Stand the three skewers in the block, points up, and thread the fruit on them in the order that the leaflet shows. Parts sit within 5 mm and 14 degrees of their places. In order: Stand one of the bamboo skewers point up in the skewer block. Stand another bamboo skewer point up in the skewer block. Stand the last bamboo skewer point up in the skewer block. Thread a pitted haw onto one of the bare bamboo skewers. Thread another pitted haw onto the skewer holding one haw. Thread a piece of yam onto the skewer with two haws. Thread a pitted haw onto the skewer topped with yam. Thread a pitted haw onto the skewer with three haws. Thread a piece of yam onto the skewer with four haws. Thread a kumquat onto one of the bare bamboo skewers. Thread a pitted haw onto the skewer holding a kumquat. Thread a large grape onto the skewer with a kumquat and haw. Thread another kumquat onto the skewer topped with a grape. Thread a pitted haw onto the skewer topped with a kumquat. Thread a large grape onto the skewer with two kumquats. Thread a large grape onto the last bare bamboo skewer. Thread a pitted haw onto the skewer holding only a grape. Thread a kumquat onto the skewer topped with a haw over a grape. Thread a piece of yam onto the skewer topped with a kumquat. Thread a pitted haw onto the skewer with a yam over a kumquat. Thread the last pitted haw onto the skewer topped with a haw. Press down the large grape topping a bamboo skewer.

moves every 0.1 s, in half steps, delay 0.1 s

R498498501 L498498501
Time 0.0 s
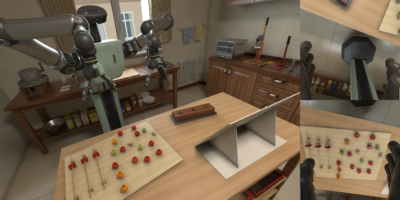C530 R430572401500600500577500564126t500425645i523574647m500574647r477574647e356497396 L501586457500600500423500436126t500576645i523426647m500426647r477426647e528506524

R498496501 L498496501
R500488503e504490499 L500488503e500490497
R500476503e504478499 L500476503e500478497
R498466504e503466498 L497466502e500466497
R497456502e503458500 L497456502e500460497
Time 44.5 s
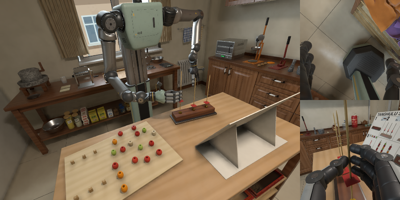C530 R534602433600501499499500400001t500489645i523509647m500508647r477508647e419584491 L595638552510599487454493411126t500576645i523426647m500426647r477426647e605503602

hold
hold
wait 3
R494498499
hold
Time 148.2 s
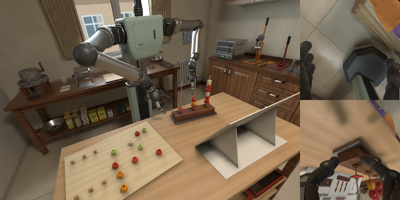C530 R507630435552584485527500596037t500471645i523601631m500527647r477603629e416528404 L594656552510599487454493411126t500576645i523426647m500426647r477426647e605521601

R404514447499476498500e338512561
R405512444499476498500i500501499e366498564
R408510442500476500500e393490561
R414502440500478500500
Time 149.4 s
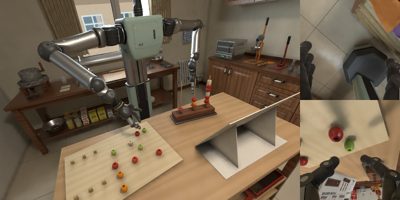C530 R470629405555584500499500600037t500471645i523603629m500527647r477603629e374523426 L594656552510599487454493411126t500576645i523426647m500426647r477426647e605521601

hold
hold
hold
R500500503
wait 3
R511506502
R521516501
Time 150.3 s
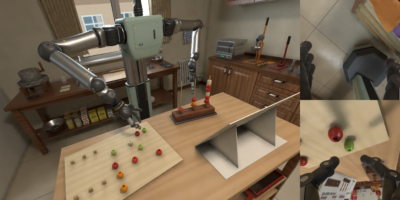C530 R470629405555584500499500600037t500471645i523603629m500527647r477603629e375524425 L594656552510599487454493411126t500576645i523426647m500426647r477426647e605521601

R526536501
R523552500t500502500m500498500
R512550503t500506500m500494500
R502534503
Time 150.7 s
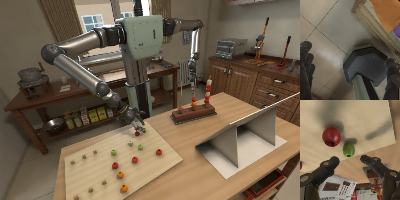C530 R476639405555584500499500600034t500473645i523603629m500525647r477603629e382528420 L595656552510599487454493411126t500576645i523426647m500426647r477426647e605521601

R498514501t500506500m500494500
Rt500506500m500494500
R498500501t500502499m500498499
Rt500505499i500497503m500493498r500497503
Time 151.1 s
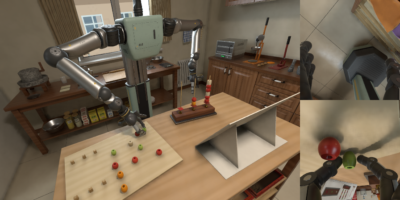C530 R476641405555584500499500600022t500479645i523603629m500519647r477603629e383529419 L594656552510599487454493411126t500576645i523426647m500426647r477426647e605521601

Rt500505498i500495504m500493497r500494505
R498498501i500494505m500493498r500494505
Rt500504499i500494505r500494505
R498496501i500494505r500494505
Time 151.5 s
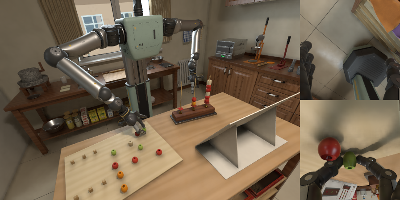C530 R476641405555584500499500600019t500480644i523597634m500517646r477597634e383529419 L594656552510599487454493411126t500576645i523426647m500426647r477426647e605521601

R500486500i500493505
R503472498r500498501
R512448493e496480501
R524424489500502500500i500496502e494470499
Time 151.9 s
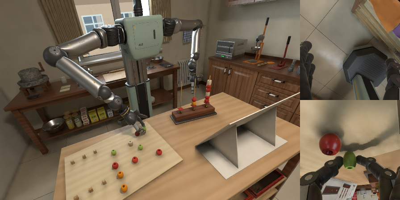C530 R477635404555584500499500600019t500480645i523590638m500517646r477591639e381527420 L594656552510599487454493411126t500576645i523426647m500426647r477426647e605521601

R536412485500506500500
R544406485500510500500
R548406491500514500500
R554410494501518502500
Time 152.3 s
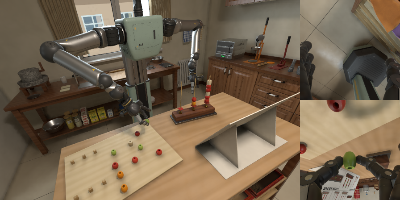C530 R486616401555584496507501600019t500480645i523587640m500517646r477589640e381521419 L594656552510599487454493411126t500576645i523426647m500426647r477426647e605521602

R560410500500520500500
R562412503500520500500
R567418509500518500500e556468465
R573420517500518500500e570462460
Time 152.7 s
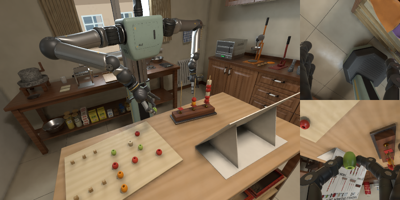C530 R498599401554584489520500598019t500480645i523587640m500517646r477589640e390516414 L594656552510599487454493411126t500576645i523426647m500426647r477426647e605521602

R575424523500520500500e578462461
R579428528500520500500e595460460
R579436535500520500500e609454465
R579440545500520500500e617450472
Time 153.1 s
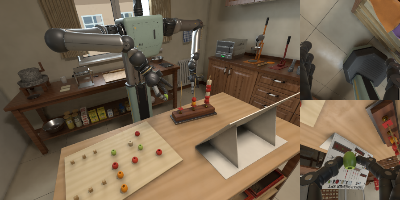C530 R515583406551584481534500594019t500480645i523587640m500517646r477589640e409507405 L594656552510599487454493411126t500576645i523426647m500426647r477426647e605521601

R579448551500520500500e624450481
R581454557500520500500e637448492
R582464561500520500500e642452505
R584470567500520500500e647456519
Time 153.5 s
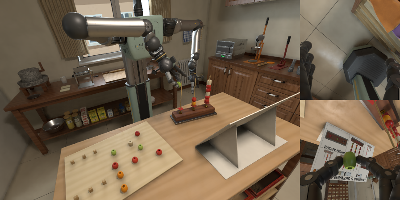C530 R533573417548584474547500588019t500480645i523587640m500517646r477589640e438496404 L595656552510599487454493411126t500576645i523426647m500426647r477426647e605521601

R580478570500518500500e643460532
R576484573500514500500e632446548
R565494569500510500500e611458551
R556498563e589464551
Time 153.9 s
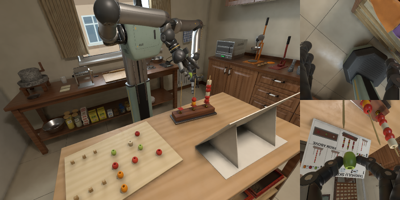C530 R550569432544584468557501582019t500480645i523587640m500517646r477589640e466486413 L595656552510599487454493411126t500576645i523426647m500426647r477426647e605521601

R538500547e561468544
R522500529e536480528
Re517496512
R498500501
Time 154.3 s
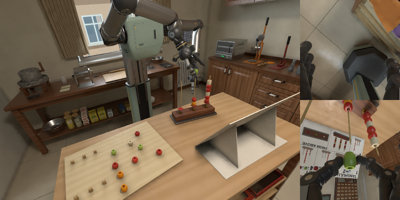C530 R558570441544584468558501581019t500480645i523587640m500517646r477589640e475481420 L595656552510599487454493411126t500576645i523426647m500426647r477426647e605521601

hold
R497498502
hold
R498508501
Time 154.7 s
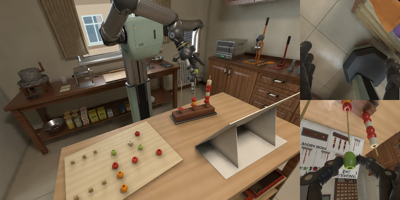C530 R558570441544584468558501581019t500480645i523587640m500517646r477589640e475481420 L595656552510599487454493411126t500576645i523426647m500426647r477426647e605521601

R500518500
R497528500
R497530500
R497532500
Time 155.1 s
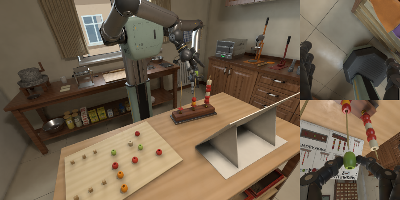C530 R559575441544584468558501581019t500480645i523587640m500517646r477589640e477485419 L595656552510599487454493411126t500576645i523426647m500426647r477426647e605521601

R496538501
R496556501
R497574500e520544497
R497586500e524554499
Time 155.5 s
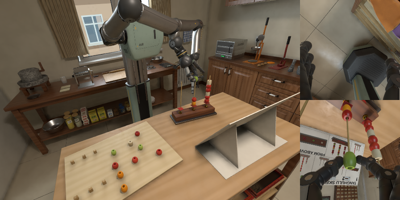C530 R559585441544584468558501581019t500480645i523587640m500517646r477589640e480492418 L594656552510599487454493411126t500576645i523426647m500426647r477426647e605521601

R497590500e520560497
R497580500e515558496
R496562501t500503499m500497499r500504497e512546499
R496542501t500501500m500499500r500501499e507530500
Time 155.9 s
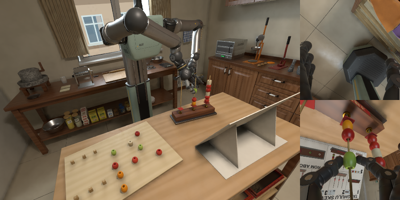C530 R559605440544584468558501581019t500480645i523587640m500517646r477589640e484504418 L595656552510599487454493411126t500576645i523426647m500426647r477426647e605521602

R496526501t500499500m500501500r500501500
hold
Rt500499500m500501500
Rt500499500
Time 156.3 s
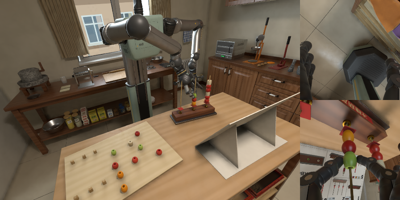C530 R559609440544584468558501581022t500479645i523587640m500519646r477588640e484506418 L595656552510599487454493411126t500576645i523426647m500426647r477426647e605521601

R498498501t500496500m500503500
Rt500493500i500505497m500507500r500504497
R497500502i500510494m500507500r500509494
R492506509i500512492r500510492
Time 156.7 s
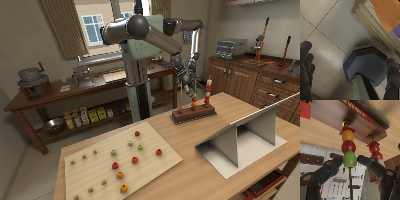C530 R559609440544584468558501581030t500475645i523589639m500523646r477591639e484507418 L595656552510599487454493411126t500576645i523426647m500426647r477426647e605521601

R483514520i500509493r500509493
R469528536i500506495r500506495
R455542549t500499500
R438548547r500501499e514534509
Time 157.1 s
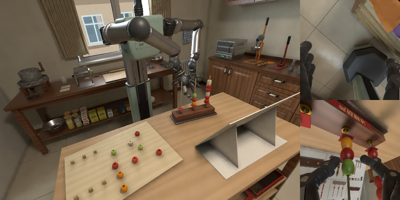C530 R555614446544584468558501581037t500472645i523601631m500526646r477601630e487512419 L595656552510599487454493411126t500576645i523426647m500426647r477426647e605521601

R424544532500502500500r500502498e504532499
R414534500e474520479
R412524467e440508460
R412516441500502500500r500503497
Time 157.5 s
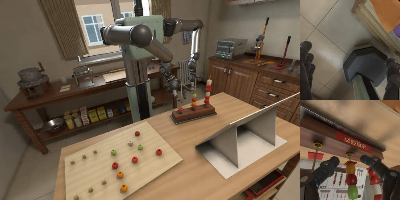C530 R536623448544584468559501581037t500471645i523602630m500527647r477600631e481516415 L595656552510599487454493411126t500576645i523426647m500426647r477426647e605521601

R418510429e376514439
R426506423502502499500e338528439
R427504417502504499500e318536452
R432502416e316540476
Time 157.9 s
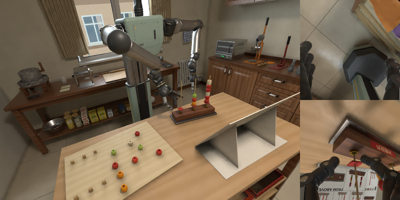C530 R522625433543584467560500580037t500471645i523602630m500527646r477600631e448521403 L595656552510599487454493411126t500576645i523426647m500426647r477426647e605521601

R432504416e325534497
R432504414499502498500e350516514
R434502410e363510524
R435504408500502500500e388502527
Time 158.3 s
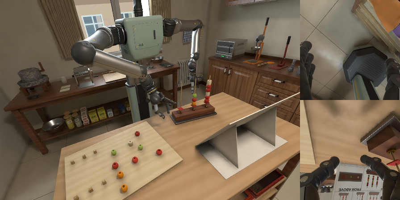C530 R506626412543584466562500578037t500471645i523602630m500527646r477600631e414525404 L594656552510599487454493411126t500576645i523426647m500426647r477426647e605521601

R437506407500502500500
R440504408
R439504410500502500500
R439504410
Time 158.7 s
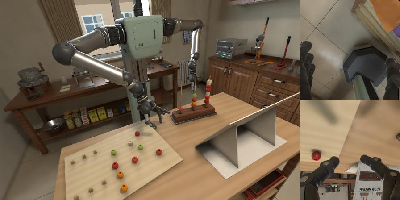C530 R493627392542584466563500578037t500471645i523602630m500527646r477600631e397524410 L594656552510599487454493411126t500576645i523426647m500426647r477426647e605521601

R439504410497502500500
R439504410499504498500
R442504411500504500500
R443504408
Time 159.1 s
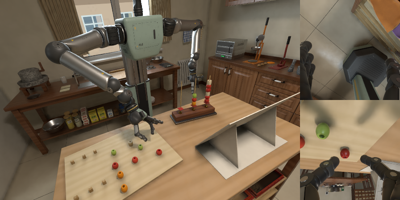C530 R481628374542584465565500576037t500471645i523602630m500527646r477600631e390523414 L594656552510599487454493411126t500576645i523426647m500426647r477426647e605521601

R443504408500502500500
R445504411500504500500
R445504411
R444502410
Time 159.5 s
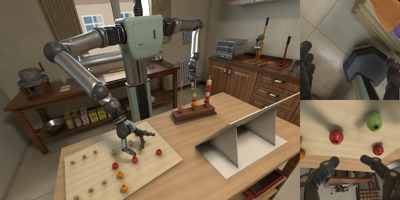C530 R468630351541584464566500575037t500471645i523602630m500527646r477600631e389524414 L594656552510599487454493411126t500576645i523426647m500426647r477426647e605521601

R445498408
R449496413
R455494424
R468494444e526502488
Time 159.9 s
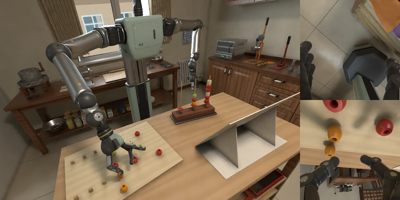C530 R457629332541584464566500575037t500471645i523602630m500527646r477600631e394525412 L594656552510599487454493411126t500576645i523426647m500426647r477426647e605521601

R480494467e520498490
R492494486498502501500
hold
hold
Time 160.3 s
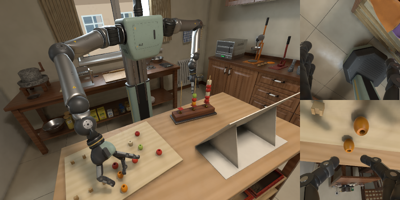C530 R454629328540584464566500575037t500471645i523602630m500527646r477600631e396525410 L594656552510599487454493411126t500576645i523426647m500426647r477426647e605521602

R498498501
R500500500
R508506494
R514514489
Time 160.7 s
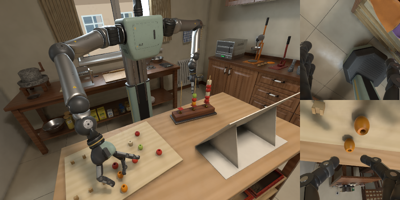C530 R456630327540584464566500575037t500471645i523602630m500527646r477600631e398525410 L594656552510599487454493411126t500576645i523426647m500426647r477426647e605521602

R518536487
R516554488t500502500m500498500r500502498
R510552493t500505500m500495500
R502534499
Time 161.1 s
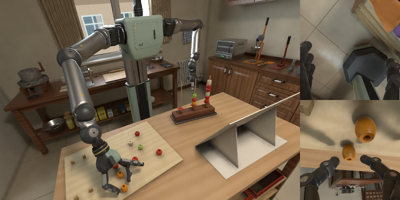C530 R459640324540584464566500575032t500474645i523602630m500524646r477600632e406532408 L595656552510599487454493411126t500576645i523426647m500426647r477426647e605521602

R498516504t500505500m500495500
R498502504t500505500m500495500
R498496501t500505500m500495500
Rt500502500m500498500
